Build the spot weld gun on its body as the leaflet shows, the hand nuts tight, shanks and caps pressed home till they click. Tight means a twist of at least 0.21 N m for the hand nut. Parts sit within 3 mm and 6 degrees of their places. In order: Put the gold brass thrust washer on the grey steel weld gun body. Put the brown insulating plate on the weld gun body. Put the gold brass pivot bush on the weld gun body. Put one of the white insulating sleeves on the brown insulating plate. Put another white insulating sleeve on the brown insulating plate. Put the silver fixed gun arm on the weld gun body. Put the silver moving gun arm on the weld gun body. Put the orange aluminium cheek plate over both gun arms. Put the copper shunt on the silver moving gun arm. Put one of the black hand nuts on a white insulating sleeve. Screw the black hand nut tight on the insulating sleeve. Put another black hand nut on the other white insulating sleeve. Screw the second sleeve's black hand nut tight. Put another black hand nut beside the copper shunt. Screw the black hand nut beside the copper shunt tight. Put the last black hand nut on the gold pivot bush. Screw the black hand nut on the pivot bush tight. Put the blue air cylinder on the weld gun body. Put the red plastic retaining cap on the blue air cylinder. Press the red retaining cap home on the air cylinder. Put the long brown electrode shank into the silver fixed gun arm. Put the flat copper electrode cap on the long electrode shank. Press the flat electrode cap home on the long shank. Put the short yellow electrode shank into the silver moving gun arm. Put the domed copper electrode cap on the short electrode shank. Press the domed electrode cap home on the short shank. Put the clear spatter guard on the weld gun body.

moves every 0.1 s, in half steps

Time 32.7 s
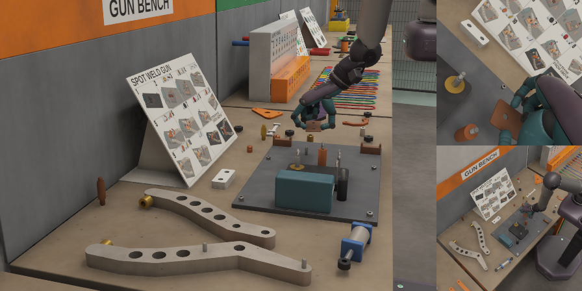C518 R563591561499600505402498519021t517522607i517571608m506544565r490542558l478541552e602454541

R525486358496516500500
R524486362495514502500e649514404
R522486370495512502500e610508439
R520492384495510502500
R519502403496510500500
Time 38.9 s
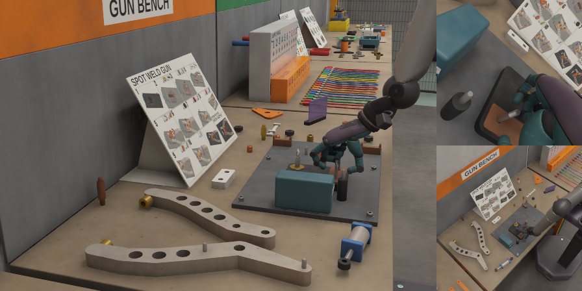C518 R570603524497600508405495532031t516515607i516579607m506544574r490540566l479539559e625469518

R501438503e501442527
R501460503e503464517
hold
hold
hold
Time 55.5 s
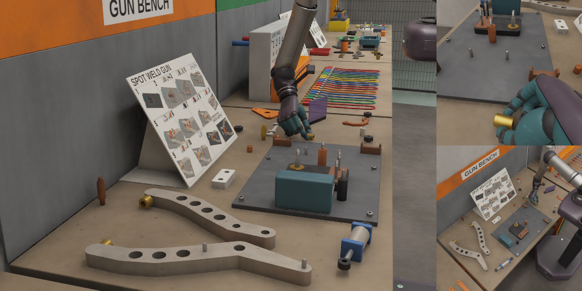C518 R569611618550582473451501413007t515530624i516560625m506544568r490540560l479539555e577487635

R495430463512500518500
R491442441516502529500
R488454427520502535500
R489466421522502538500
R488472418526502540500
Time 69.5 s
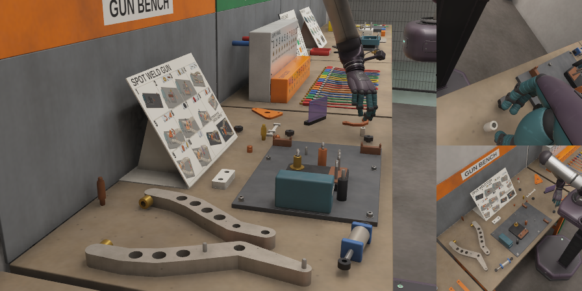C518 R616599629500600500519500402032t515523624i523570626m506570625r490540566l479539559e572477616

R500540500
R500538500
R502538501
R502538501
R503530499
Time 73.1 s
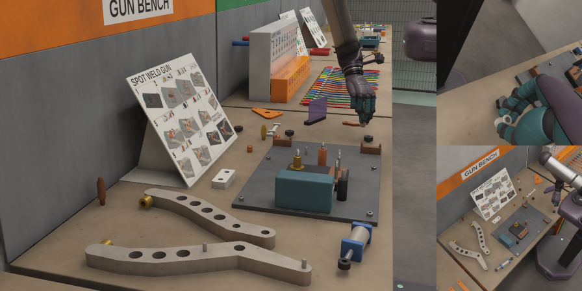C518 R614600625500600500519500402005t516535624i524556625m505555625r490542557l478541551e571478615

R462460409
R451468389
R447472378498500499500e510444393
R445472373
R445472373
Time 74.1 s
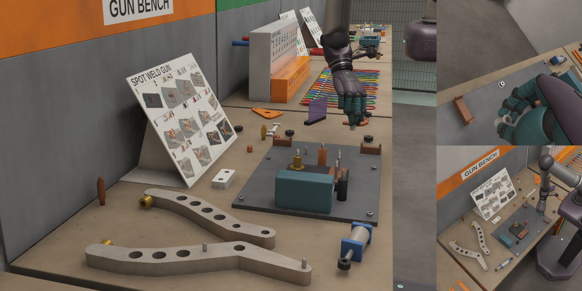C518 R592588577501600499520499402005t516535624i524556625m506555625r490543556l478542551e581455578

R443472372e548462427
R444472370e548468431
R445472371e545474437
R446472374e542478444
R449474379497500501500e537486451
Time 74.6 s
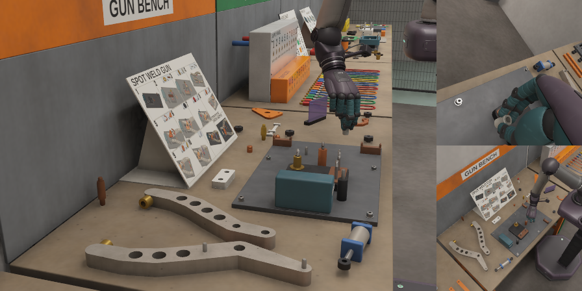C518 R580583551501600499520499402006t515535624i524556625m506556625r490543556l478542551e590448564

R455484395
R464500414
R477522444
R488538468
R496534485
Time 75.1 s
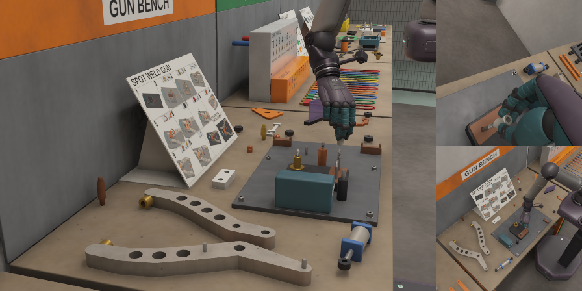C518 R574586537501600498520498402005t515535624i524555625m506556625r490543556l478542551e592450558

hold
hold
hold
hold
R503502503497500503500
R505504504494500504500
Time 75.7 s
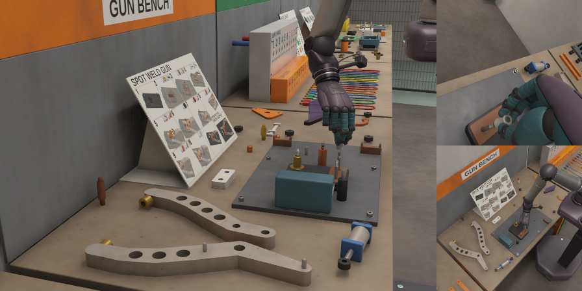C518 R574588537500600498520498402005t515535624i524555625m506556625r490543556l478542551e590453557

R505506504494500504500
R505508504
R504512502
R504516502
R502522501
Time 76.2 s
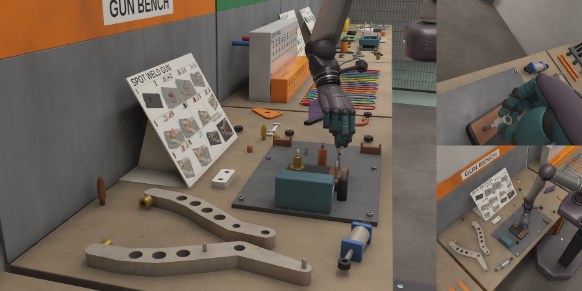C518 R574590537498600495520496402005t515535624i524555625m506556625r490543556l478542551e588455558

R502526501
R502528501
R504530502
R502536501t500514495m500491496
R504540502
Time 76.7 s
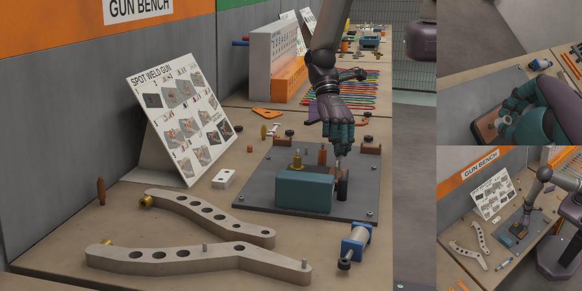C518 R574596537499600495520496402005t515535624i524555625m506556625r490543556l478542551e585460558

R502536501
R502528501
hold
hold
hold
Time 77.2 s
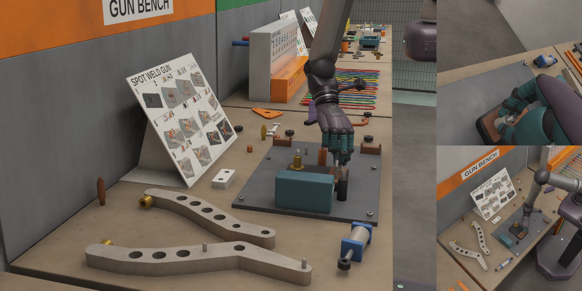C518 R574601537499600495520496402005t515535624i524555625m506555625r490543556l478542551e583465557

hold
Rt500507498i499496499m500496498
Rt500499500i500499500m500499500
Rt500498500i500502500m500502500
Rt500496500i500504500m500504500
Rt500490500i501512500m500514500r500499502l500499501
Rt500490500i501514500m500515499r500497503l501497503
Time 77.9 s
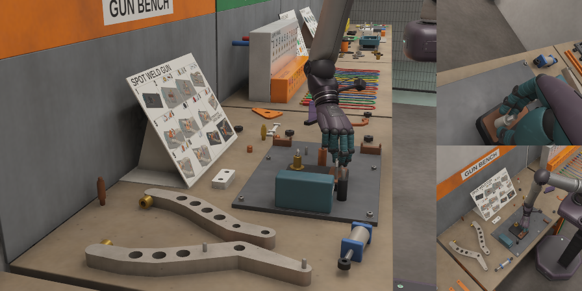C518 R574601537498600495520496402021t515527624i525563625m506564625r490542557l478542551e583465557

Rt500495500i500509500m500509500r500498506l500499504
Ri499503500m500502500r500499504l501498504
Rr500500503l501499506
Rr500500502
Rm500499500r500500502l500500503
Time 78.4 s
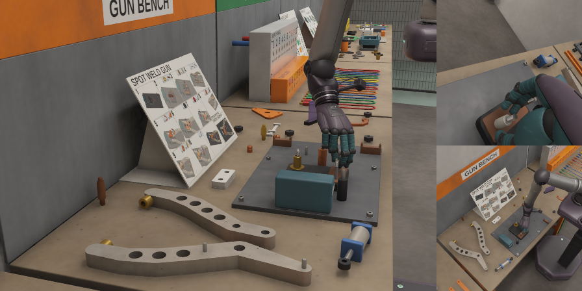C518 R574601537498600495520496402030t515525624i524569625m506570625r490540562l479539558e583465557

Rr500500502
R504496502r500500502l500500501
R504492502r500500502
R503480503r500500502
R501466503
R502452501
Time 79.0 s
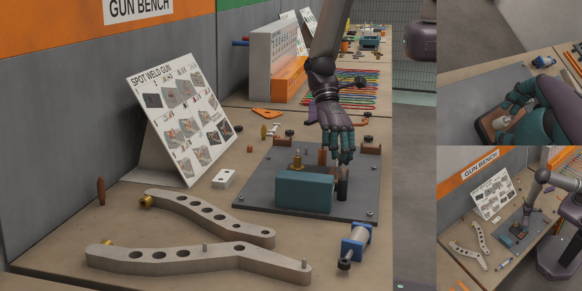C518 R574599537498600495520496402029t515525624i524569625m506569625r490540566l479539560e584463558

R504446502
R502452501
R504468502
hold
hold
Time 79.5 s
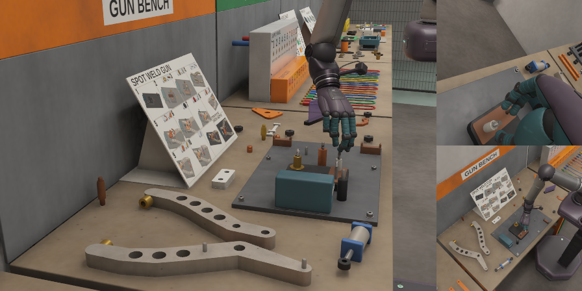C518 R574591537498600495520496402029t515525624i524569625m506569625r490540566l479539560e587456559

hold
hold
R499480506500502500500t500499500i500501500m500502500
R495464515500506500500
R483460538500514500500
R473472562500520500500e499482528
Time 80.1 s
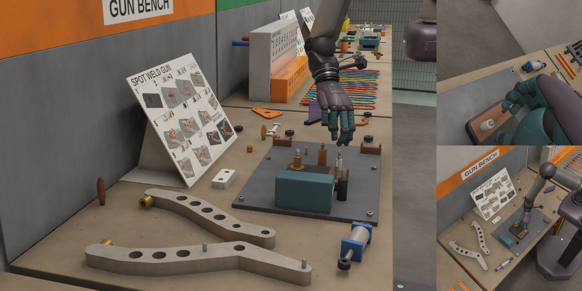C518 R573588538498600495518496402031t515524624i524570625m506570625r490540566l479539560e589452561

R456486590501530498500
R444498611501538498500
R438504626501542498500
R436506631501544498500
R437506632500544500500
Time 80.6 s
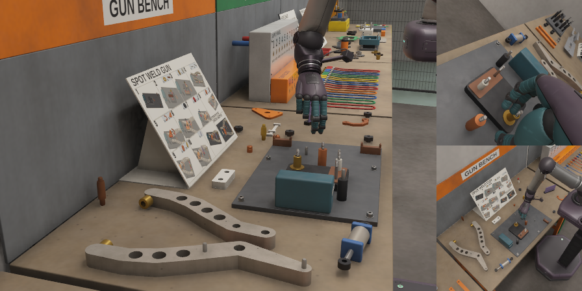C518 R563586557499600496495496400032t515524624i524570625m506571625r490540566l479539560e584453571

R436504631500544500500
R437506632500544500500
R435506633501544498500
R435506633501546498500
R435506633503546499500
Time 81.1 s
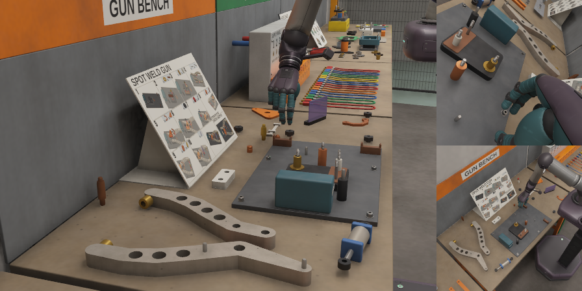C518 R548587586499600497462496408032t515524624i524570625m506571625r490540566l479539560e578457585

R435506633503546499500e479530557
R437504634503544499500e482532555
R437506632502544501500e482534555
R435504633502544501500
R436506631500544500500
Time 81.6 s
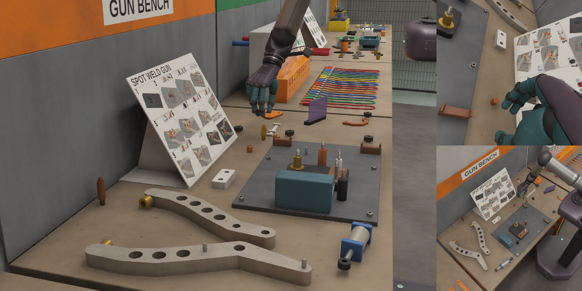C518 R534589612499600498435498424032t515524624i524570625m506571625r490540566l479539560e574463597

R435506633500546500500
R436506631501546498500
R436506631503546499500
R436504631503544499500
R436504631502544501500
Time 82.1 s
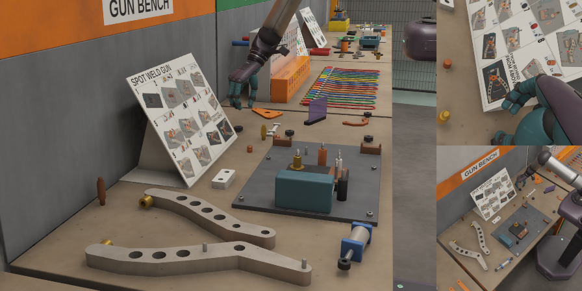C518 R520590639500600499415499447032t515524624i524570625m506571625r490540566l479539560e572472609

R436504631502544501500
R436506629502544501500
R441510618502540501500
R451516601502534501500
R467530571502526501500
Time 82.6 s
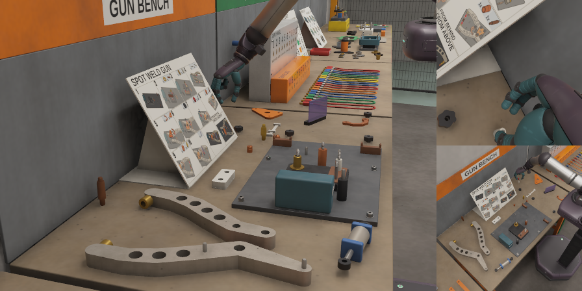C518 R508592663500600499404500474032t515524624i524570625m506571625r490540566l479539560e571483619

R479540543502516501500
R491536520
hold
hold
hold
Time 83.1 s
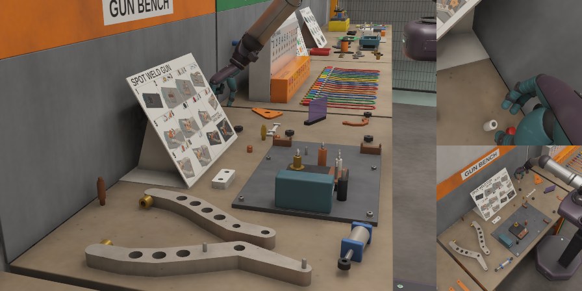C518 R505598669500600500402500481032t515524624i524570625m506571625r490540566l479539560e571490622

hold
R500518500
R498534499
R498540499
R500536500
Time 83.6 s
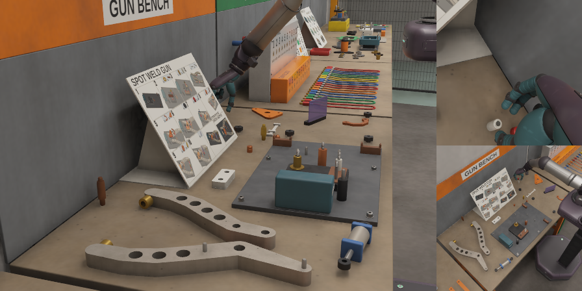C518 R504603669500600500402500480032t515524624i524570625m506571625r490540566l479539560e571494623

R502536501
R503538499
R503530499
hold
hold
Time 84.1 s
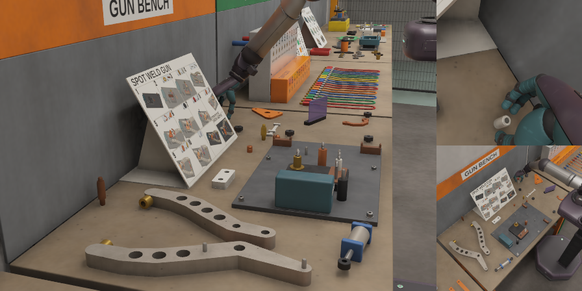C518 R504609669500600500402500480032t515524624i524570625m506571625r490540566l479539560e571499625

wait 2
Rt500504500i500496500m500495500
R502500501
Ri500496500m500495500
Rt500503500i500496500m500495500
Rt500503500i500496500m500495500
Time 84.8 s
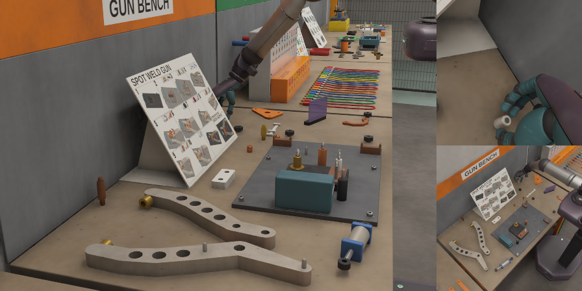C518 R504609669500600500402500480022t515528624i524565625m506565625r490540566l479539560e571500625

Ri500496500m500495500
Rt500503500i500496500m500495500
Rt500503500i500496500m500495500
Rt500503500i500496500m500495500
Rt500504500i500496500m500495500
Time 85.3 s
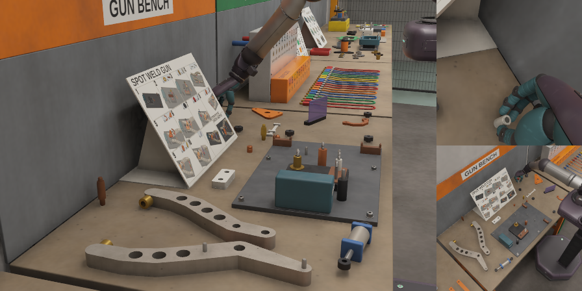C518 R504609669500600500402500480011t515532624i524559625m506557625r490540566l479539560e571500625

R503498499i500496500m500495500
Rt500499500i500495500m500499499
Rt500504499i499499499m500498498
Rt501512496i499497498m500495497r500500498l500501498
R503494499t501514496r500500497l501500497
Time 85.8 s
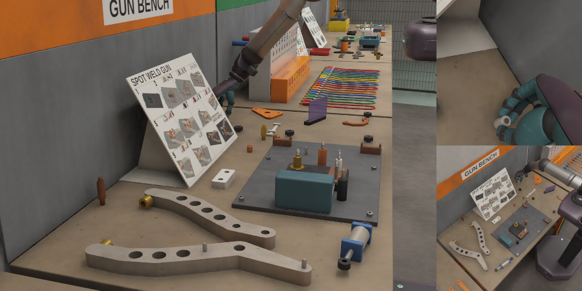C518 R504609669500600500402500480008t515533624i524557625m506554625r490540566l479539559e571500625

R503474499i499496498l501500497
R504450495t500510497i499494498m499494497r500500497l501501497
R510436483t500510497r500500497l501500497
R518438464l500500498
R529450434r500500497l500500498
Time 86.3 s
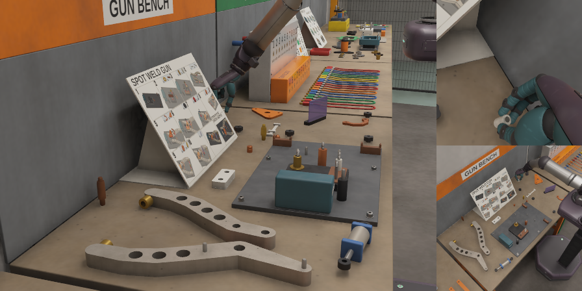C518 R505601667500600500402500481006t516535624i524557625m506554625r490540561l479539555e571491622

R540464409
R550476387t500512496r500501497l500501498
R555480376t501513496i498494498m500493497l500501498
R559482371t501515495i498493498m500492497
R560482369r499501499l500501499e510436419
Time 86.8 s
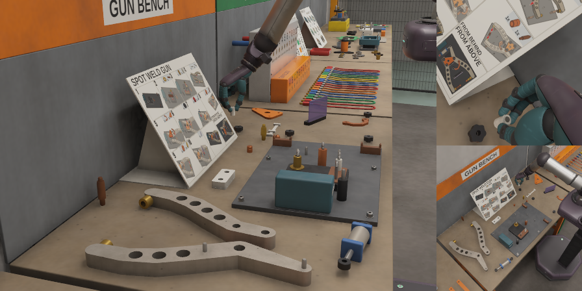C518 R514595645500600500402500481006t516535624i524557625m506554625r491541557l479541552e571475608

R561482367i498492497m500492496r499501499l500501499e512442413
R561484367
R561484367
R560484369r500501499
R560482369
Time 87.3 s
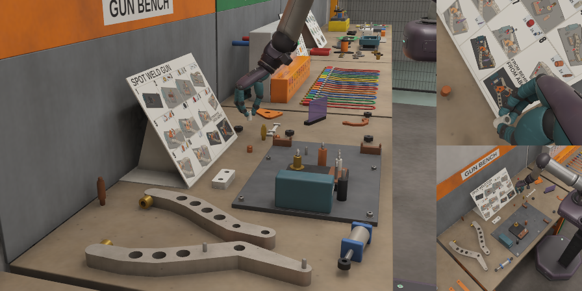C518 R526592619500600500402500481006t516535624i524556625m507554625r490542556l478542551e574464591

R560482369e530464402
R560482369e536468398
R559482371e542472396
R559482371
R561482372498500499500
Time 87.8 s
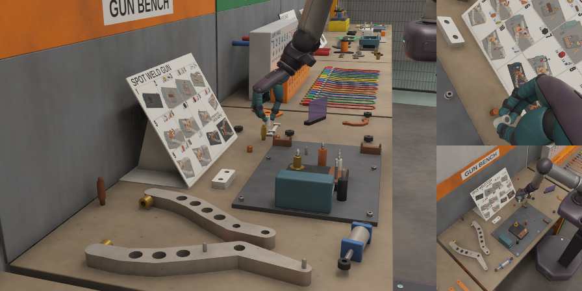C518 R537589592500600500402500480006t516535624i524556625m507554625r490543556l478542551e582457570

R560482369
R560484369
R560482369e578480397
R562482370t499515494r500501500
R562482370
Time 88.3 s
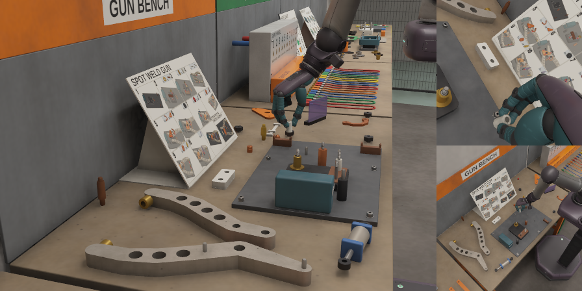C518 R549585566500600500402500481006t516535624i524556625m507554625r490543556l478542551e596452550

R559482371
R559484371
R560482369
R560482369
R558484375
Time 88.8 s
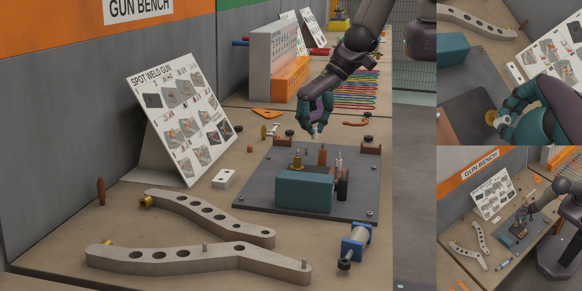C518 R560582540500600500402500481006t515535623i524556625m507554625r490543556l478542551e616449534

R550494391
R541506413
R528526442
R517540466
R509536484e511542470
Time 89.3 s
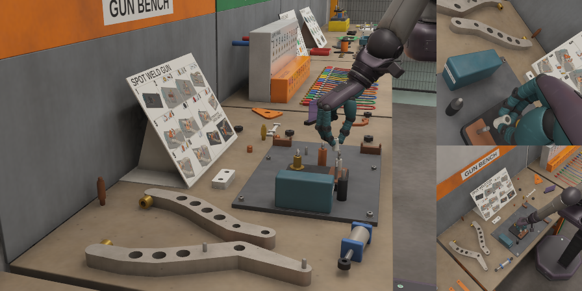C518 R568584523500600500402500481006t515535623i524556625m507554625r490543556l478542551e631453525

hold
R503508499
hold
hold
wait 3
R500498504
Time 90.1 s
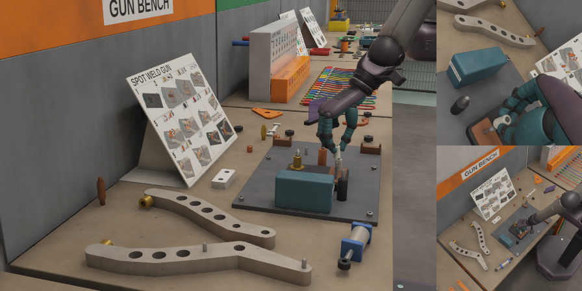C518 R568587522500600500402500480006t515535623i524556625m507554625r490543556l478542551e632456522

hold
hold
hold
R507504503501500507500
R511506505504500515500
R511506505
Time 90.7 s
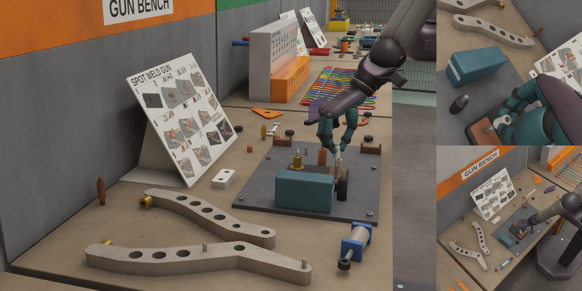C518 R568588523498600501402498481006t515535623i524556625m507554625r490543556l478542551e634458520

R508504501502500510500
hold
R501504503
R501508503
R502514501
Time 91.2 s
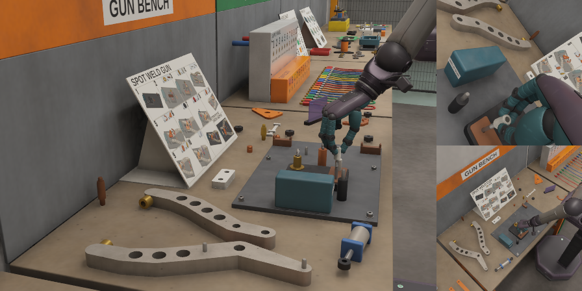C518 R569589523493600502402494481006t515535623i524556625m507554625r490543556l478542551e639462518

R502522501
R502528501
R501530503
R501530503
R501536503
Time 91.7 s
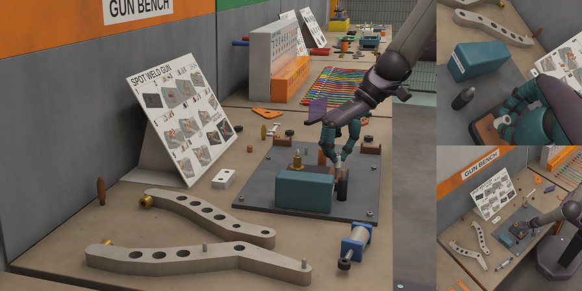C518 R569594523493600502402494480006t515535623i524556625m507554625r490543556l478542551e638467516

R501540503
R501536503
R501528503
hold
Rt499515496
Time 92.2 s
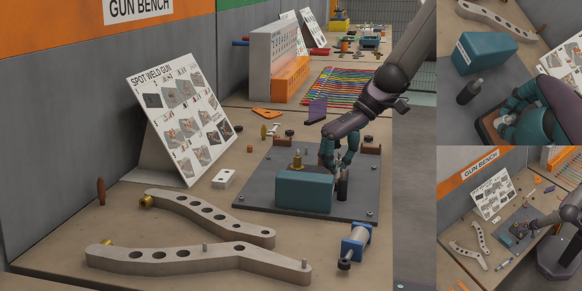C518 R569601523493600502402494481006t515535623i524556625m507554625r490543556l478542551e636473514

hold
hold
hold
Rt500511496i499495498m499494497
Rt500504499i500498499m500498499
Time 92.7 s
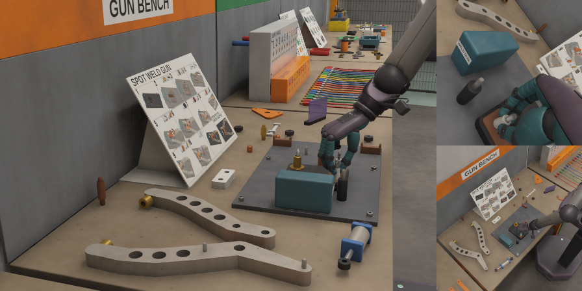C518 R569601523493600502402494481006t515534624i524556625m507554625r490543556l478542551e636473513

Rt500499500i500501500m500501500
Rt500497500i500503500m500503500
Rt500495500i500505500m500505500
R500500500t500489500i500512500m500515499r500498503l501498502
Rt500492500r500499503l501498505
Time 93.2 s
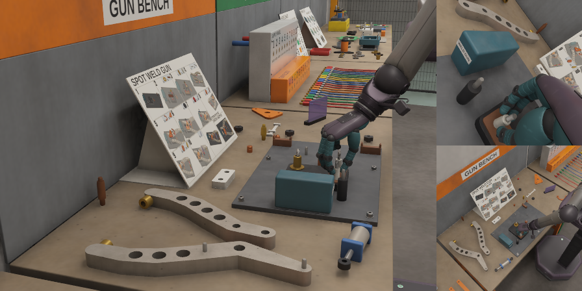C518 R569601523493600502402494481018t515528624i524563625m506561625r490543557l478541551e636474513

Rt500496500i500506500m500508500r500498506l500499504
Rr500499504l500499503
hold
Rr500500502l500500502
Rr500500502l500500502
Rr500500502
Rr500500502l501500502
